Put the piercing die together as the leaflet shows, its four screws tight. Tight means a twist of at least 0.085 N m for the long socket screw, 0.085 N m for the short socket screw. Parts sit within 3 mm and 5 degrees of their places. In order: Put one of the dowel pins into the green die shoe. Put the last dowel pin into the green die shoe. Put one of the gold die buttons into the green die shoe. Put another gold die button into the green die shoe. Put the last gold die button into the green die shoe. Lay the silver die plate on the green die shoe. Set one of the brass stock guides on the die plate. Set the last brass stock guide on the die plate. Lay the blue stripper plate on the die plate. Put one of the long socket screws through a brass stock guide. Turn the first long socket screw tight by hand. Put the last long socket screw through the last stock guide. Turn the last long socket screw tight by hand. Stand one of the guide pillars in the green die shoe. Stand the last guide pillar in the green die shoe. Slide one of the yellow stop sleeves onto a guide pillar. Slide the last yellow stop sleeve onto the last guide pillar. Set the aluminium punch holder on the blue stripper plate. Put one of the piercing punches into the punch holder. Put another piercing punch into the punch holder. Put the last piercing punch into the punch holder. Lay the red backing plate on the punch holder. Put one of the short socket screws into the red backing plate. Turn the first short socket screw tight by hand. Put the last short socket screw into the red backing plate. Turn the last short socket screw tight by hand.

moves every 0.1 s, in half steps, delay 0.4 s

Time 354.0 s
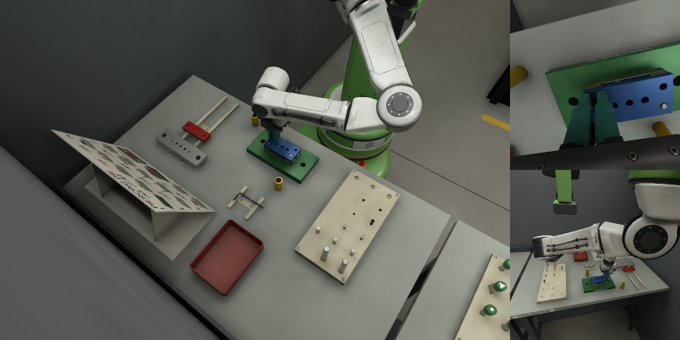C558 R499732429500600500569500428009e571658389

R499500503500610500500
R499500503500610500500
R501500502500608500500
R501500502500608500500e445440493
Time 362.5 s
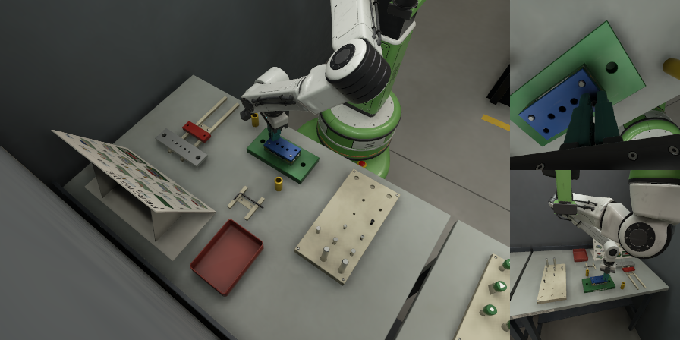C558 R499732428500600500473500596008e538619380

R499500498500492500500
R499500498500456500500
R500500500500414500500
R500500500500394500500
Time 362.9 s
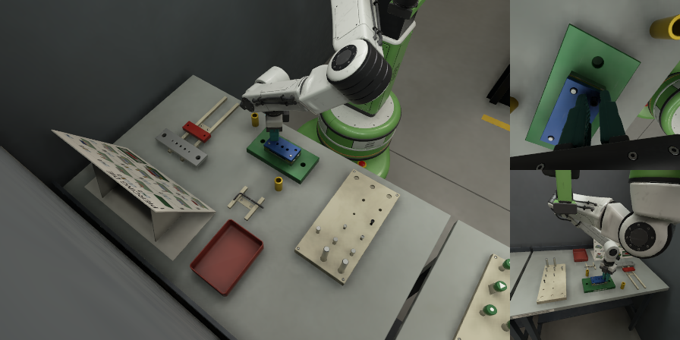C558 R499732429500600500501500600016e540620380

R498500501500392500500
R500500500500392500500
R500500500500392500500
R500500500500392500500
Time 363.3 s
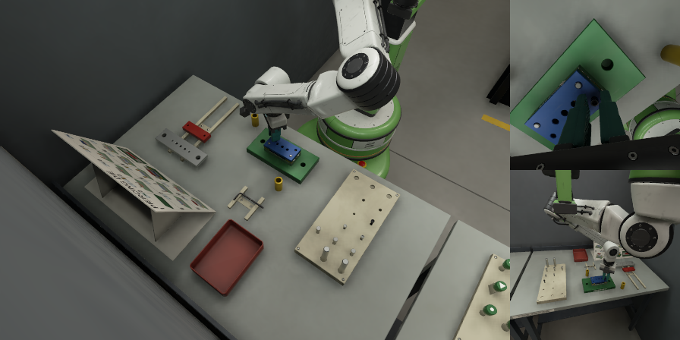C558 R499732429500600500460500592016e545625379

R500500500500392500500
R500500500500392500500
R500498500500392500500
R501498502499392498500
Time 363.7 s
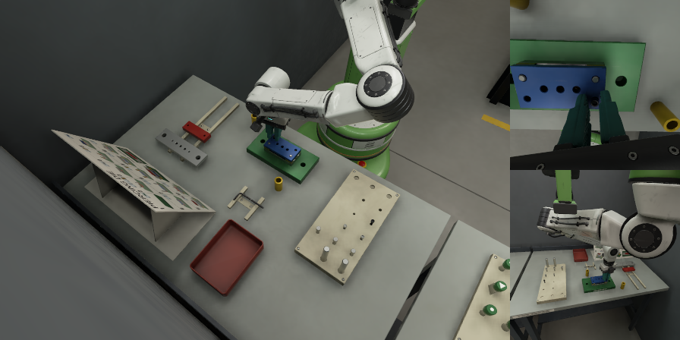C558 R499732429500600500403500525016e559640381

R501500502499392498500
R498500501500392500500
R498500501500392500500
R501500502500392500500
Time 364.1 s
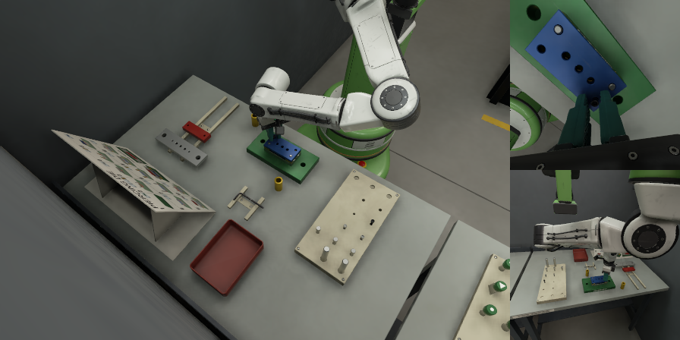C558 R499732428500600501410500456016e566650385

R500500500499392498500
R500500500499392498500
R500500500500394500500
R500500500500392500500e510548540
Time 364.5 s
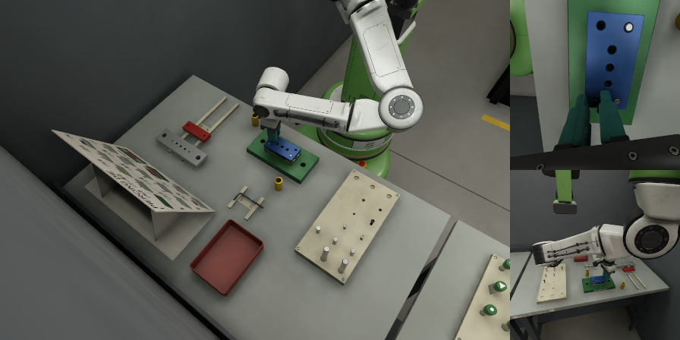C558 R499732429500600501479500402016e575668395

R500500500499392498500e503528524
R500500500499392498500e499512510
R501498502500392500500e501500502
R500500500500392500500e500496496
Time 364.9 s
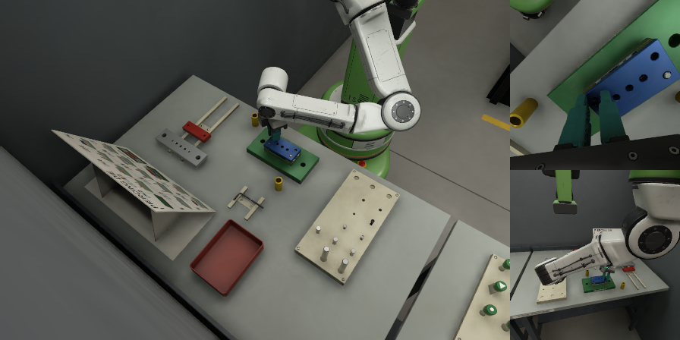C558 R499732429500600501547501412016e578679404

R500500500500392500500e500500500
R500500500500392500500e500504504
R500498500500392500500e501502502
R500500500500392500500e503522521
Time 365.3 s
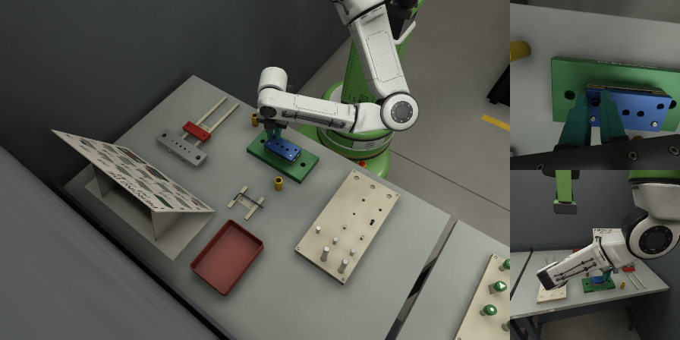C558 R499732429500600500596500473016e579682407

R500500500500398500484
R499498503500434500500
R500498500500474500500
R500500500
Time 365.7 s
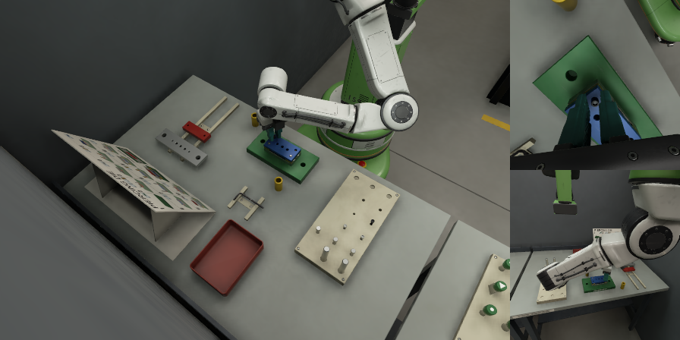C558 R499732428500600500587500550016e579683407

hold
hold
R500500500500500500500
hold
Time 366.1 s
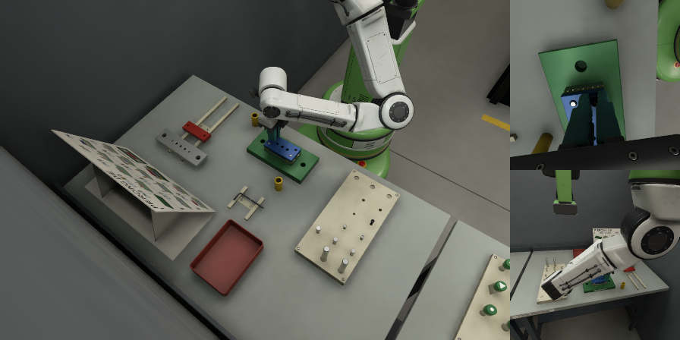C558 R499732429500600500560500580010e580690414

hold
R500500500500544500500e498468466
R500500500500590500500
R500500500500608500500
R500500500500608500500
R500500500500608500500e480428440
R500500500498610501500
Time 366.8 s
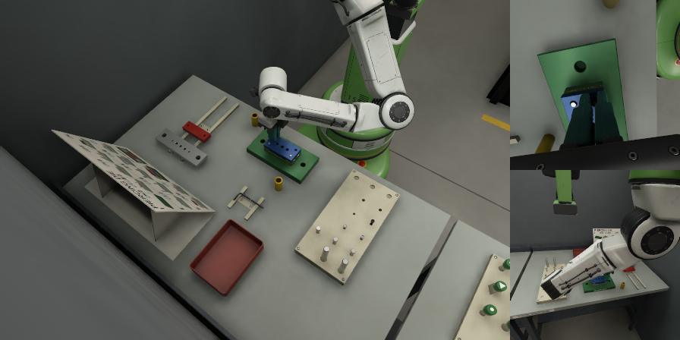C558 R499732429500600500569500572009e580687412

R500500500498610501500
R500500500498608501500
R500500500500608500500e464430459
R500500500500608500500
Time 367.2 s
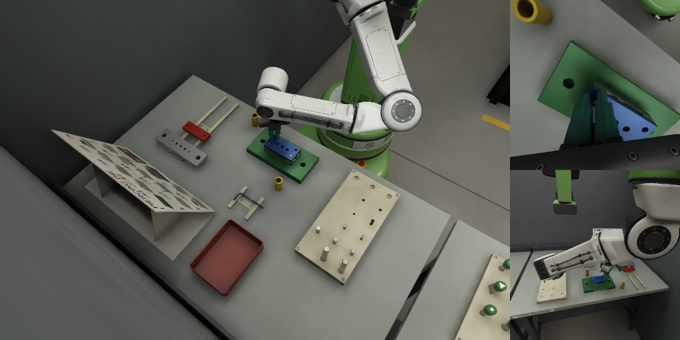C558 R499732429500600501600500501009e577673399

R500500500500608500500
R498500501500608500500
R498500501500608500500e452436475
R498500501498608501500
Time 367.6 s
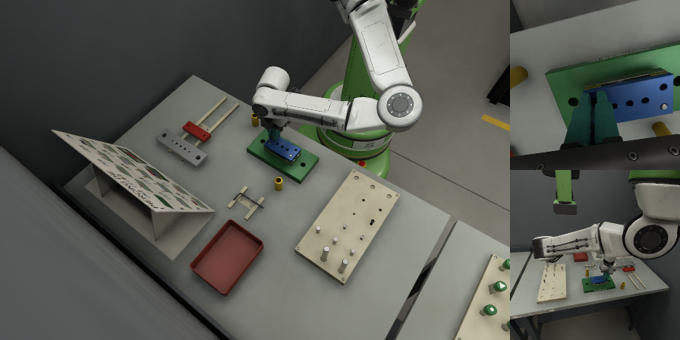C558 R499732429500600500569500428008e571658389

R498500501498608501500
R498500501500604500500
R499500503500580500500
R499500503500552500500e474472495
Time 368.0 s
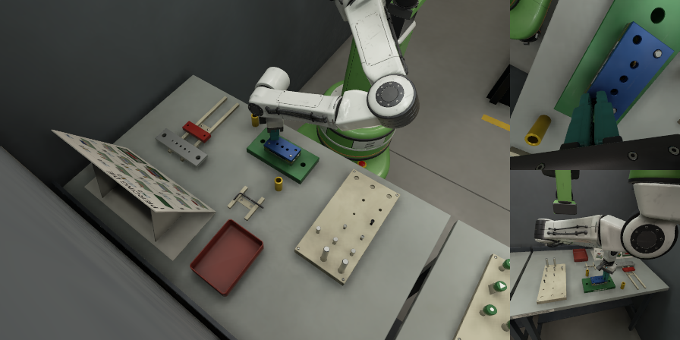C558 R500732428500600501496501400008e562644383

R499500503500538500500
R499500503501536502500
R499500503501536502500
R499500503500540500500
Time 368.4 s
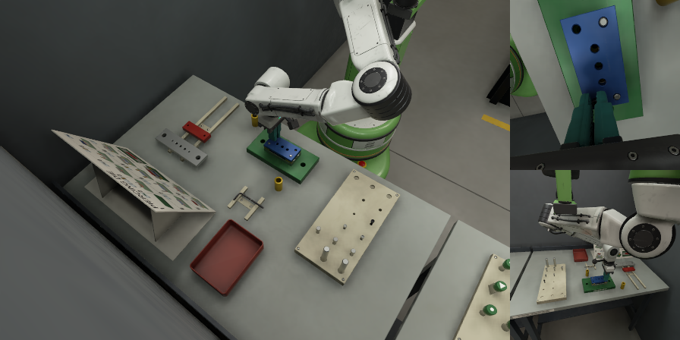C558 R499732428500600500431500428008e553633380

R499500503500564500500
R499500503502592499500e447450501
R499500503502606499500e457462502
R499500503500604500500e478482502
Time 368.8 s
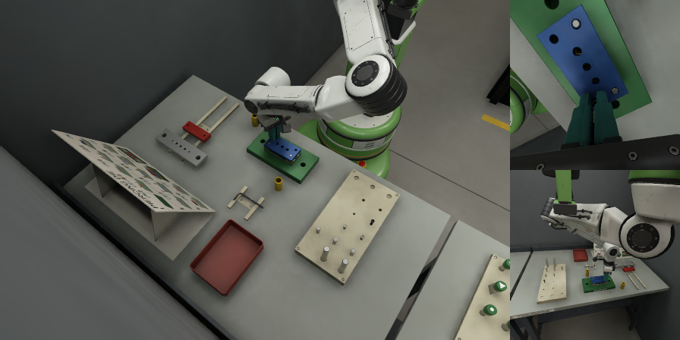C558 R499732428500600500414499450008e549629379

R499500503500578500500e491496501
R501500502500552500500e504506500
R501500502501538502500
R501500502501536502500
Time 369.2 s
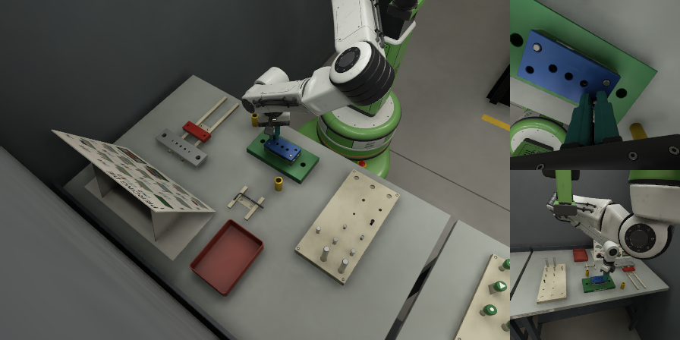C558 R499732428500600500402500518008e540620380

R501500502502536499500e498500501
R501500502502540499500e507510500
R501500502500564500500e503508501
R501500502500592500500e494498501
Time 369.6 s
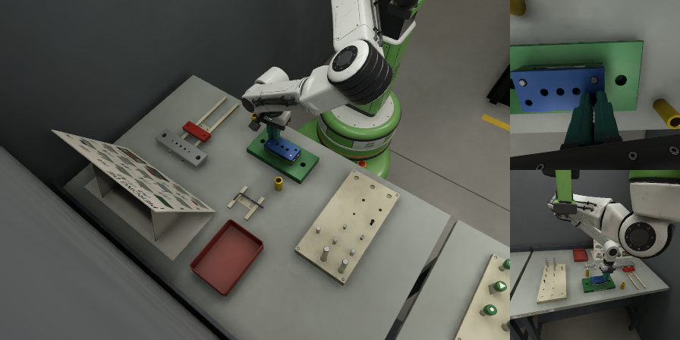C558 R499732428500600500415500552008e540620380

R501500502500606500500e496496500
R501500502500600500510e504506500
R501500502500564500508e511510498
hold
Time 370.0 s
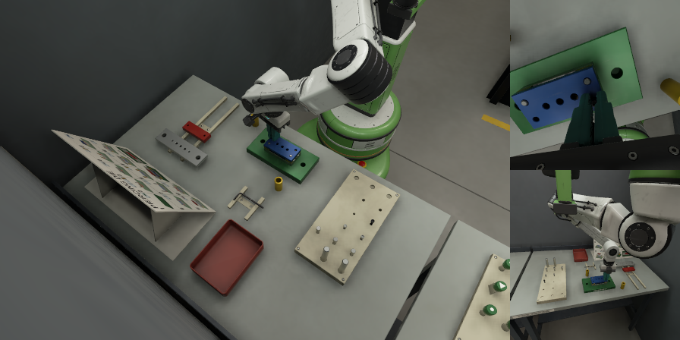C558 R499732428500600500439500579008e540620380

hold
hold
hold
R500500500500492500500
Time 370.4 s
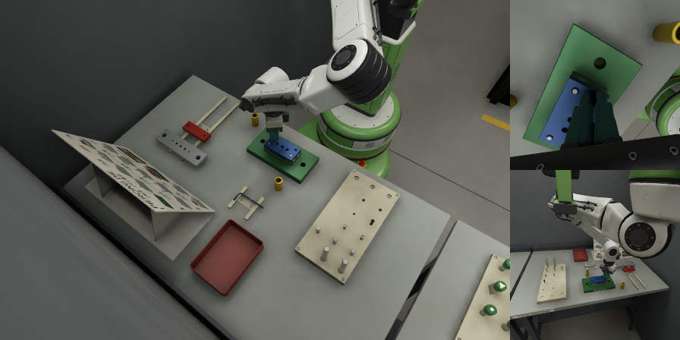C558 R499732429500600500502500600008e540621380

R500500500500456500500
R500500500500416500500
R500500500500396500500
R500500500500392500500
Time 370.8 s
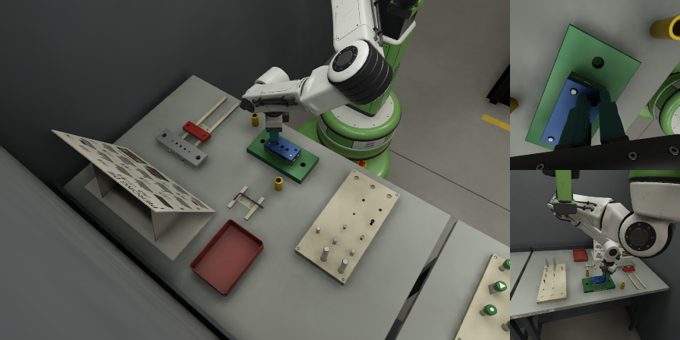C558 R499732429500600500501500600016e540621380

R500500500500392500500
R500500500500392500500
R500500500500392500500
R500500500499392498500
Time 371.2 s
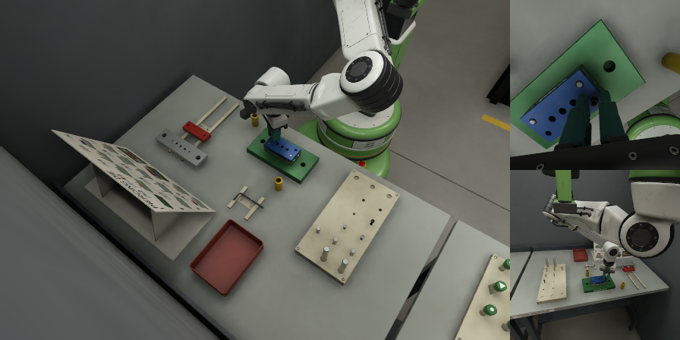C558 R499732429500600500452500588016e548628379

R500500500499392498500
R500500500500392500500
R501498502500392500500
R501498502500392500500
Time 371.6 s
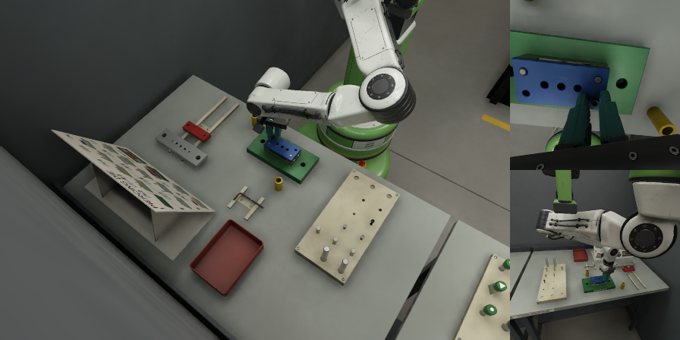C558 R499732429500600500401500516016e562644383

R498500501500392500500
R498500501499392498500
R500500500499392498500
R500500500500392500500
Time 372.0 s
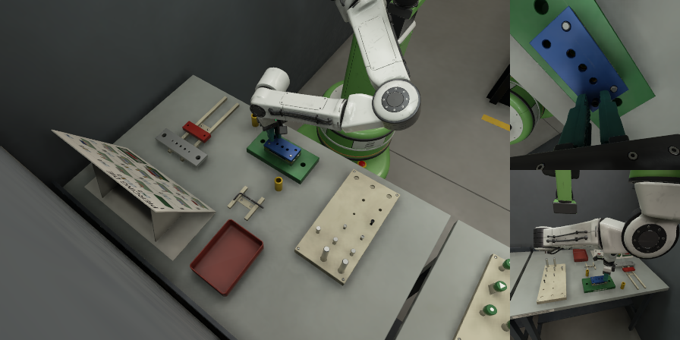C558 R499732429500600501415500448016e569654387

R500500500500392500500
R501500502499392498500
R500500500499392498500e508548540
R500500500500392500500e502520515
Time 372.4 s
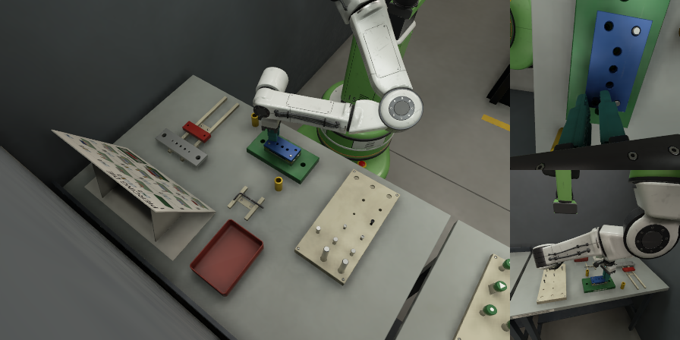C558 R499732429500600500478500402016e575668395

R500500500500392500500e501510509
R500498500500392500500e499506505
R500498500500392500500e498500501
R500500500500392500500e498496497
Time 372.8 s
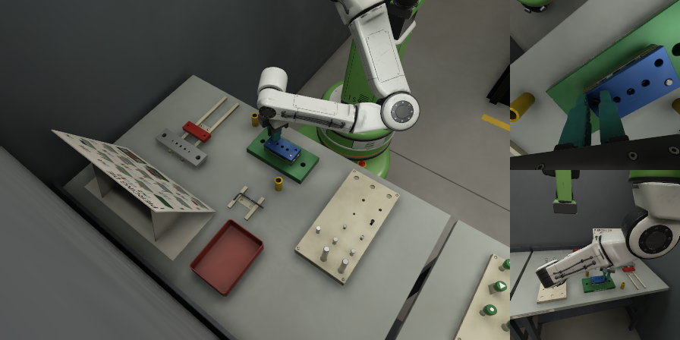C558 R499732429500600500555500417016e579681406

R501500502500392500500e497494495
R501500502500392500500e499502503
R500500500500392500500e503528528
R500500500500398500484
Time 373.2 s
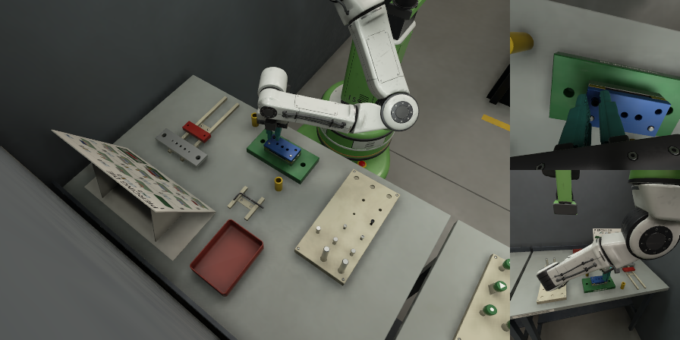C558 R499732428500600500598500482016e579683407

R500500500500434500500
R500498500500474500500
R500498500500494500500
hold
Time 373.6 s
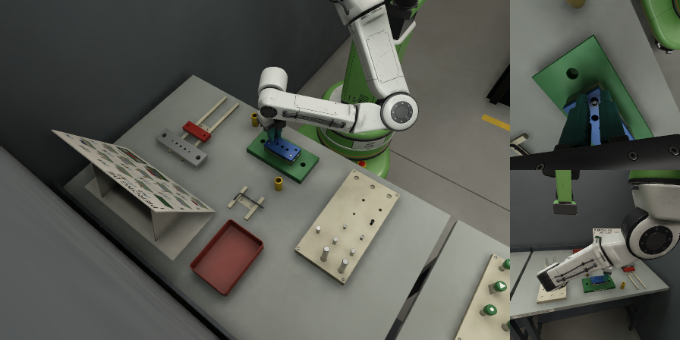C558 R499732429500600500581500558016e579685409

hold
hold
hold
hold
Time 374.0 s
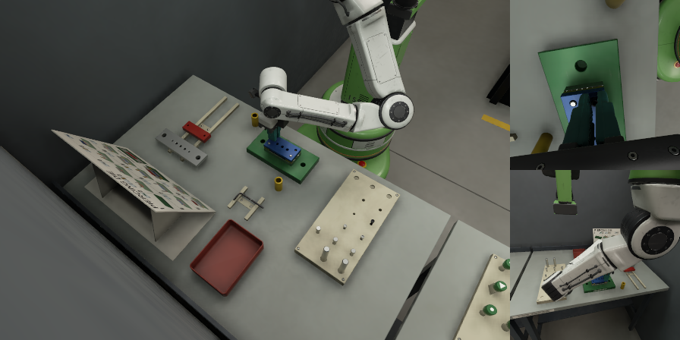C558 R499732428500600500560500580009e580690415

hold
R499500503
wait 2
R499500503500544500500
R499500503500590500500e495444440
R499500503500608500500
R499500503500610500500
R499500503500610500500e480430440
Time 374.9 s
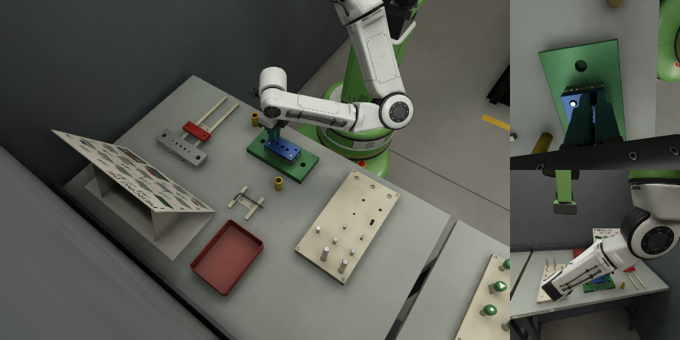C558 R499732428500600500569500573009e580688413

R500500500500608500500
R500500500500608500500
R500500500500608500500
R498500501500608500500e463430457
